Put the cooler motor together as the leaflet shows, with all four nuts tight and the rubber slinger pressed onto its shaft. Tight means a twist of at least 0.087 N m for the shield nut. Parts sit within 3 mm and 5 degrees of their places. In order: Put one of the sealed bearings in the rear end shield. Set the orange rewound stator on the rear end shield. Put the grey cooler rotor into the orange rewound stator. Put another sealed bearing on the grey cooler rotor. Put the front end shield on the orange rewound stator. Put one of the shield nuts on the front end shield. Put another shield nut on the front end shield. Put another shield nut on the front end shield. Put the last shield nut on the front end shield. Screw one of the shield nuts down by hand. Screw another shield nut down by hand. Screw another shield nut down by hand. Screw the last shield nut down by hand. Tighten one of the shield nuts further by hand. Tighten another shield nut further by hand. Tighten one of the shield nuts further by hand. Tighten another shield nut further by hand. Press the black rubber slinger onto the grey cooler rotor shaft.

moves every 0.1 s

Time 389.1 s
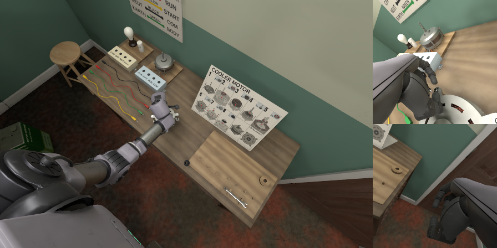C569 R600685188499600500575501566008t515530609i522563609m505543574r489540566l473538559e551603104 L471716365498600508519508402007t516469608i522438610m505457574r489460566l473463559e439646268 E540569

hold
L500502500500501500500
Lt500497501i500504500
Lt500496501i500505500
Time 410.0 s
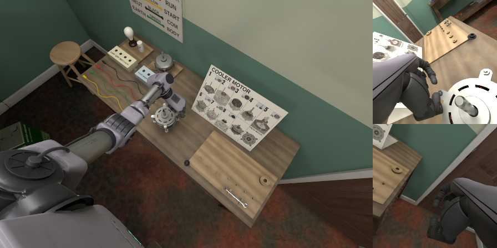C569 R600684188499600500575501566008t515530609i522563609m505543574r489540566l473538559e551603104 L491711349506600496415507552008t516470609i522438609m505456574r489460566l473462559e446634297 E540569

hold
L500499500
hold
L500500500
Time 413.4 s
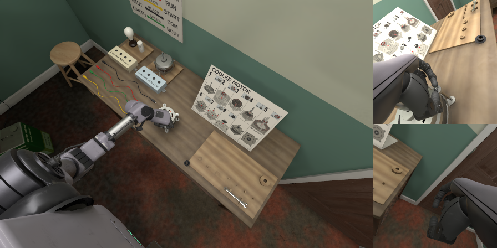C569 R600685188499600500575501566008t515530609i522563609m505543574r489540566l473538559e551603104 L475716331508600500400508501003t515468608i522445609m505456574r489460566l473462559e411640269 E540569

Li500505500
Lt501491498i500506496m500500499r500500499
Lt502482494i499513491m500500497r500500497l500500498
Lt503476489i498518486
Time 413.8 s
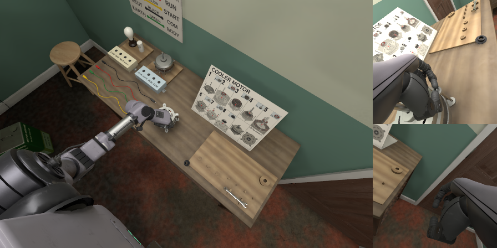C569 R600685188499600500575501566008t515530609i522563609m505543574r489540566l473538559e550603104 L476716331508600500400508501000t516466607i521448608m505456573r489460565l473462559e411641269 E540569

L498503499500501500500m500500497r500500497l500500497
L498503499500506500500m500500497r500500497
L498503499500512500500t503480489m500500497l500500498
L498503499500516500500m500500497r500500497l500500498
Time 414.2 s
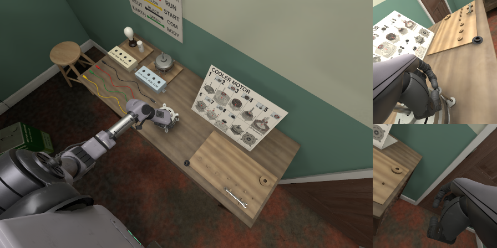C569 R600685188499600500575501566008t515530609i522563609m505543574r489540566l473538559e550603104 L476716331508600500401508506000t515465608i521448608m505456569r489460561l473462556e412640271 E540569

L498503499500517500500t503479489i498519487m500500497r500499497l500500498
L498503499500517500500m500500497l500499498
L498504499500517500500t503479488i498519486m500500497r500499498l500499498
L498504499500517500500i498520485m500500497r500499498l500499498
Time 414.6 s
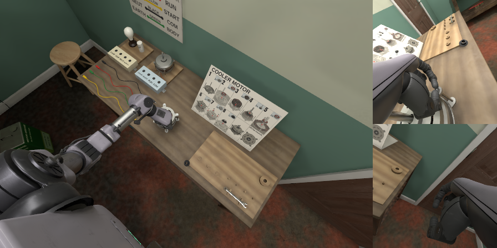C569 R600685188499600500575501566008t515530609i522563609m505543574r489540566l473538559e550603104 L476716331508600497406509532000t516465608i521447609m505456565r488459558l473461553e416640276 E540569

L498504499501517500500m500499498l500499498
L498504499501517500500t503478488r500499499
L498504499500517500500m500499499r500498499l500499499
L498504499500512500500
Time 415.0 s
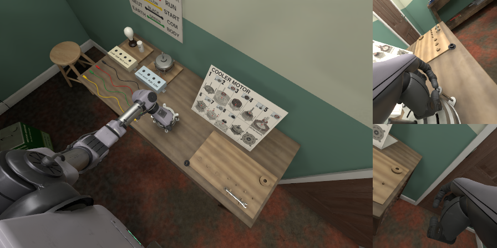C569 R600685188499600500575501566008t515530609i522563610m505543574r489540566l473538559e550603104 L476716331507600496415509553000t516465608i521447610m505455563r488458556l472460551e422640281 E540569

hold
hold
hold
Lt503480488i498519486m500500501r500501501
Lt502488494i499509493m500501504r500502504l500501503
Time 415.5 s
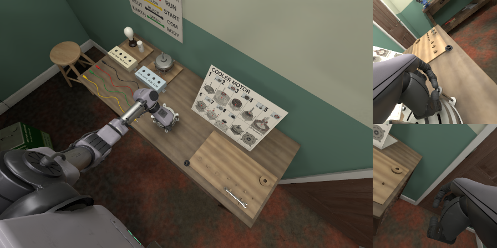C569 R600685188499600500575501566008t515530609i522563609m505543574r489540566l473538559e550603104 L476715330507600496418509556000t515466608i521447610m505455563r488457556l472460551e424640281 E540569

Lt501499498i500496498m500501506r500501505l500501504
Lt501504500i501491500m500502508r500502507l501503506
Lm500501508r500502507l501502506
Lm500500506r500501505
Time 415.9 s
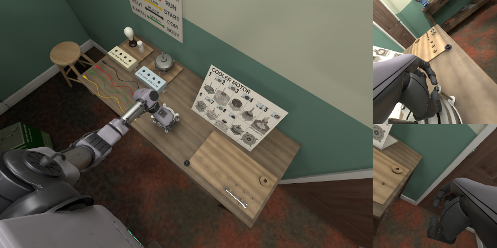C569 R600685188499600500575501566008t515530609i522563609m505543574r489540566l473538559e551603104 L476716331507600496418508556004t515467607i522439609m505457573r489460565l473463558e424640281 E540569

Li500498501m500499503
Lr500500501
L500501499500496500500
L500497499500489500500
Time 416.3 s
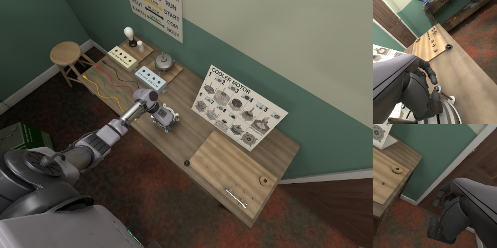C569 R600685188499600500575501566008t515530609i522563609m505543574r489540566l473538559e551603104 L476716331507600496416508553007t516469607i522438610m505456575r489460566l473463559e423640281 E540569

L500492500500483500500
L499486501500479500500
L500486501500481500500
L500492500
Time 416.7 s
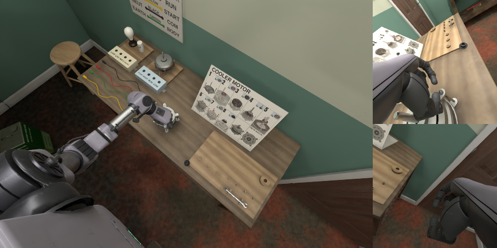C569 R600685188499600500575501566008t515530609i522563609m505543574r489540566l473538559e551603104 L475711331507600498405507529007t516470608i522438610m505456575r489460566l473463559e413639276 E540569

L501498500500497499500
hold
hold
L499505499500503500500
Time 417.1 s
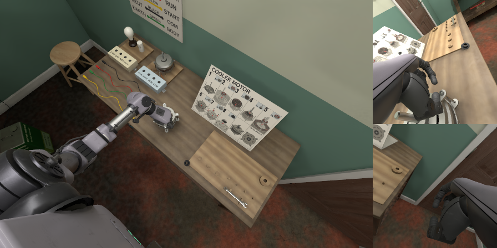C569 R600685188499600500575501566008t515530609i522563609m505543574r489540566l473538559e551603104 L475711331508600498405508529007t516470608i522438610m505456575r489460566l473463559e412639275 E540569

L499509498500504500500
L500510498500503500500
L500510499
L500507500
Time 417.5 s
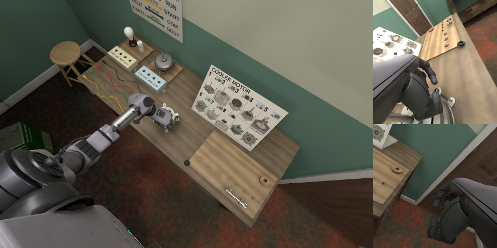C569 R600684188499600500575501566008t515530609i522563609m505543574r489540566l473538559e551603104 L475715330508600497406508532007t516470608i522438610m505456575r489460566l473463559e415640276 E540569

L500505500
hold
L500501500t500498500i500502500
L500501500t500495501i500505500
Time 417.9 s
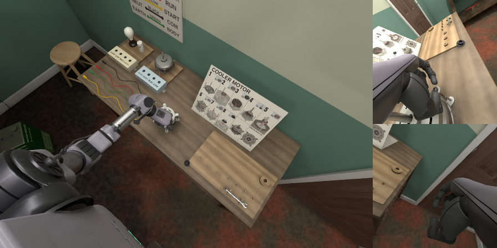C569 R600685188499600500575501566008t515530609i522563609m505543574r489540566l473538559e551603104 L475716330508600498406508532006t516469608i522439610m505456575r489460566l473463559e416640276 E540569

L500502500i500505500
Li500505500
L502503499i500505499
Lt500498500i500506499
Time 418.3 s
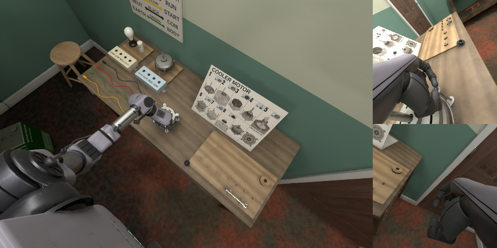C569 R600685188499600500575501566008t515530609i522563609m505543574r489540566l473538559e551603104 L475716331508600498406508532000t516465608i522445610m505456575r489460566l473463559e416640276 E540569

Lt500498501i500505500
Lt500501501i500501500
Lt501492497i499508495m500500498r500500498l500499499
Lt503483491i499516488m500500497r500500497l500500498
Lt504477487i499521484m500500497l500500497
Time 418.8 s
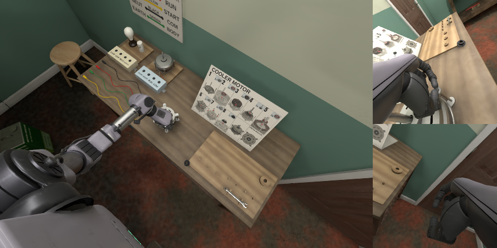C569 R600685188499600500575501566008t515530609i522563609m505543574r489540566l473538559e551603104 L476716330508600498406508532000t515464608i521447609m505456572r489460564l473462558e416640276 E540569

L499503499500501500500t504479488m500500497r500500497
L499503499500507500500m500500497r500500497l500500498
L499503499500513500500t504478487m500500497l500500498
L499504499500516500500m500500497r500500497l500500498
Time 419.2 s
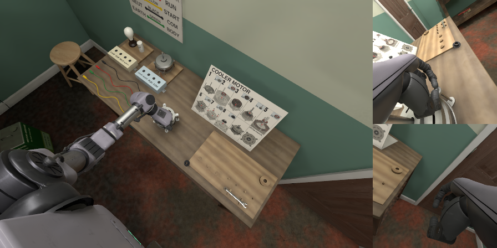C569 R600685188499600500575501566008t515530609i522563609m505543574r489540566l473538559e551603104 L476716330507600496410508543000t516464608i521447609m505456569r489460561l473463555e419640278 E540569

L499504499500517499500m500500497l500500498
L499504498500517499500m500500497r500499497l500499498
L499504498501517500500m500500497l500499498
L498504498501517500500m500500497r500499498
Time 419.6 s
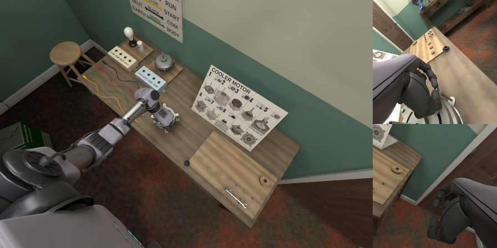C569 R600685188499600500575501566008t515530609i522563609m505543574r489540566l473538559e550603104 L476716330506600495422508562000t516464608i521446609m505456565r488459558l473462552e425640282 E540569

L498504498500518500500m500499498r500499498l500499499
L498504498500518500500m500499498l500499499
L499504498500516500500t503477486r500499499
L499504498500511500500r500499500l500499499
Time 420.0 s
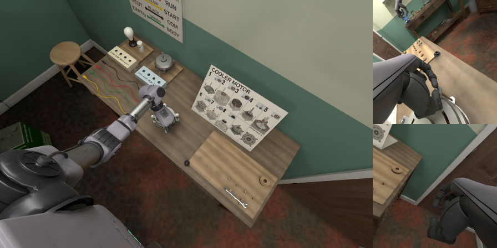C569 R600685188499600500575501566008t515530609i522563609m505543574r489540566l473538559e550603104 L475716330505600494437508578000t517465609i521446609m505455563r488458556l472461551e432640285 E540569

hold
hold
hold
Lt502483490i499515489m500500503r500501502l500501502
L499505499500501499500t500495497i500502497m500501506r500502506l501502505
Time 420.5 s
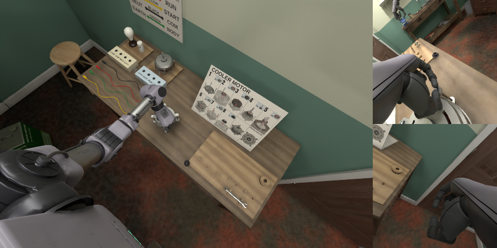C569 R600685188499600500575501566008t515530609i522563609m505543574r489540566l473538559e551603104 L475716330505600494439508579000t516465609i521446609m505455564r488458557l472461552e434640286 E540569

Lt499504500i501493500m500501510r500501507l501502506
Lt499505500i501492501m500501508r500500506l500502506
Lm500500506r500501505l500500504
hold
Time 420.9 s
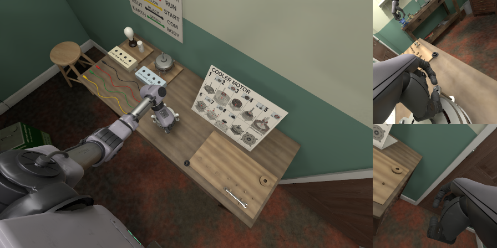C569 R600685188499600500575501566008t515530609i522563609m505543574r489540566l473538559e551603104 L475716330505600494440508579005t516468607i522439610m505457573r489459564l473463558e434640286 E540569

hold
L500502498499499500500
L500499498499492500500t500501502
L500495499500484500500
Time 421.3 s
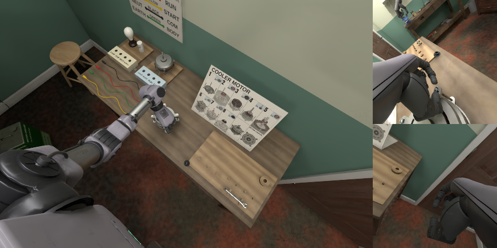C569 R600684188499600500575501566008t515530609i522563609m505543574r489540566l473538559e551603104 L475715330505600494434508574008t516470608i522438610m505456574r489460566l473462559e432640285 E540569

L498489500500474500500
L499484501500469499500
L499489500500478499500
L501495499
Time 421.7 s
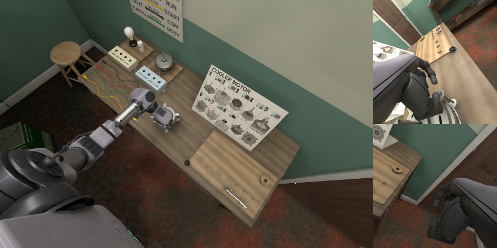C569 R600685188499600500575501566008t515530609i522563609m505543574r489540566l473538559e551603104 L475711330507600496413508548008t516470609i522438610m505456574r489460566l473462559e418640279 E540569

L502499500
hold
hold
hold
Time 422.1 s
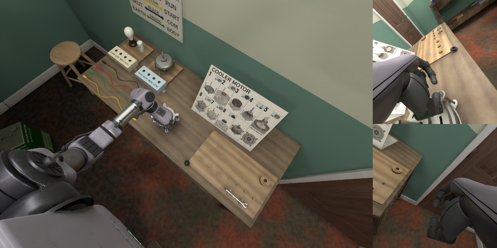C569 R600685188499600500575501566008t515530609i522563609m505543574r489540566l473538559e551603104 L475711330507600496413508548008t516470609i522438610m505456574r489460566l473462559e417640279 E540569

L499505500500508500500
L499509500500515500500
L501510501500511500500
L500509500
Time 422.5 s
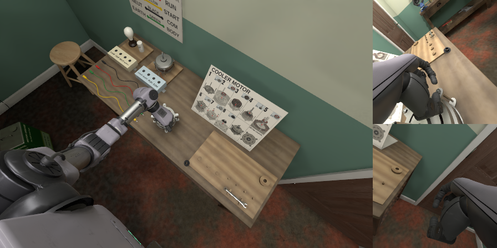C569 R600684188499600500575501566008t515530609i522563609m505543574r489540566l473538559e550603104 L475714330507600495420508560008t516470609i522438610m505456574r489460566l473462559e423640281 E540569

L499508500
L500505500
L501502501500500500500
Lt500498500i500502500
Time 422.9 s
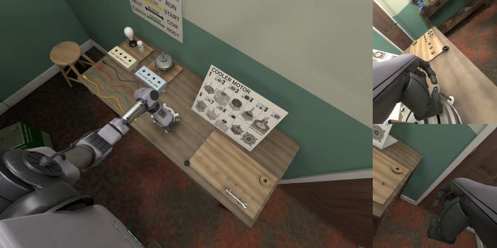C569 R600685188499600500575501566008t515530609i522563609m505543574r489540566l473538559e551603104 L475716330507600495420508560007t516470608i522438610m505456574r489460566l473462559e424640282 E540569

L500502499t500495501i500505500
hold
L500503499i499505500
Li499505500
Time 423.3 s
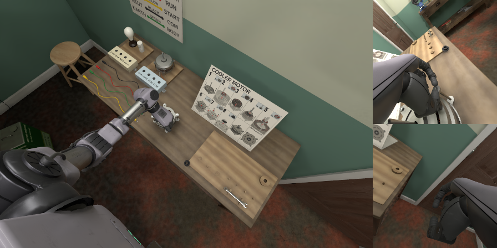C569 R600685188499600500575501566008t515530609i522563609m505543574r489540566l473538559e551603104 L475716330507600495420508560000t516465608i522443610m505456574r489460566l473462559e425640282 E540569

L501503499t499499501i499505500
Lt499498501i500499500
Lt499497501
Lt501497498i500506497m500500499
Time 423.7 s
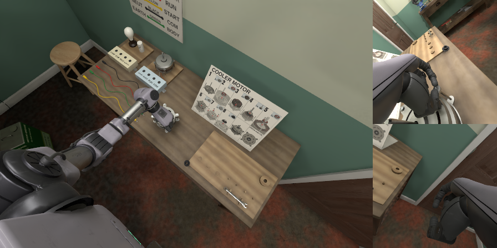C569 R600685188499600500575501566008t515530609i522563609m505543574r489540566l473538559e551603104 L475716331506600496420508560000t515463608i522442610m505456574r489460566l473462559e425640282 E540569

Lt502489494i499515492m500500497r500500497l500500498
Lt503481488i498522485
L499503498500501500500t504479487i498521484m500500497r500500497l500500497
L499503499500507500500t504479488i498521485m500500497r500500497
